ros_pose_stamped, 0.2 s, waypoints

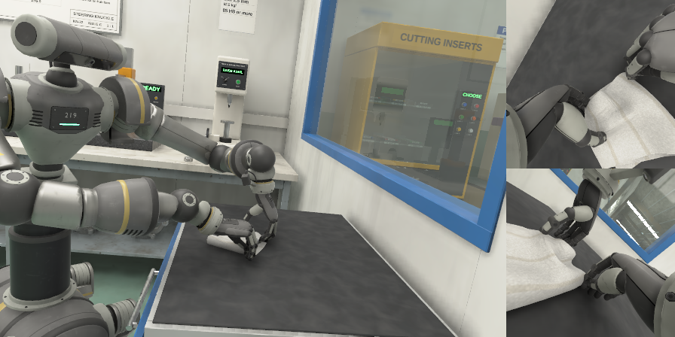R 635 241 15, 24 35 -91, 52 74 42, 0, tips 13 49 101, 21 39 102, 3 37 102, -11 41 103, -24 42 92. L 575 329 28, -42 -20 -89, -80 -39 46, 44, tips 13 -11 104, 17 -66 106, 3 -68 105, -10 -68 102, -23 -69 92. Camera 1139 -380 383, -63 75 -20, 75 65 12
right_pose: {position: {x: 0.6352, y: 0.2413, z: 0.0154}, orientation: {x: 0.294, y: 0.931, z: 0.207, w: 0.062}}
right_gripper: {position: 0.0000}
right_thumb: {thumb_x: 0.0126, thumb_y: 0.0487, thumb_z: 0.1014}
right_index: {index_x: 0.0208, index_y: 0.0387, index_z: 0.1021}
right_middle: {middle_x: 0.0033, middle_y: 0.0373, middle_z: 0.1024}
right_ring: {ring_x: -0.0106, ring_y: 0.0406, ring_z: 0.1026}
right_little: {little_x: -0.0236, little_y: 0.0422, little_z: 0.0919}
left_pose: {position: {x: 0.5753, y: 0.3288, z: 0.0277}, orientation: {x: 0.824, y: -0.514, z: -0.127, w: 0.203}}
left_gripper: {position: 0.0435}
left_thumb: {thumb_x: 0.0127, thumb_y: -0.0108, thumb_z: 0.1045}
left_index: {index_x: 0.0172, index_y: -0.0660, index_z: 0.1055}
left_middle: {middle_x: 0.0032, middle_y: -0.0679, middle_z: 0.1052}
left_ring: {ring_x: -0.0103, ring_y: -0.0679, ring_z: 0.1024}
left_little: {little_x: -0.0230, little_y: -0.0694, little_z: 0.0921}

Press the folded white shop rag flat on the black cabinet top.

right_pose: {position: {x: 0.6354, y: 0.2413, z: 0.0150}, orientation: {x: 0.294, y: 0.931, z: 0.207, w: 0.062}}
right_thumb: {thumb_x: 0.0145, thumb_y: 0.0673, thumb_z: 0.0907}
right_index: {index_x: 0.0178, index_y: 0.0276, index_z: 0.0975}
right_middle: {middle_x: 0.0043, middle_y: 0.0323, middle_z: 0.1008}
right_ring: {ring_x: -0.0105, ring_y: 0.0381, ring_z: 0.1024}
right_little: {little_x: -0.0232, little_y: 0.0398, little_z: 0.0917}
left_pose: {position: {x: 0.5743, y: 0.3281, z: 0.0231}, orientation: {x: 0.823, y: -0.514, z: -0.128, w: 0.203}}
left_gripper: {position: 0.0448}
left_thumb: {thumb_x: 0.0125, thumb_y: -0.0101, thumb_z: 0.1045}
left_index: {index_x: 0.0175, index_y: -0.0686, index_z: 0.1057}
left_middle: {middle_x: 0.0031, middle_y: -0.0687, middle_z: 0.1052}
left_ring: {ring_x: -0.0107, ring_y: -0.0686, ring_z: 0.1018}
left_little: {little_x: -0.0233, little_y: -0.0688, little_z: 0.0922}
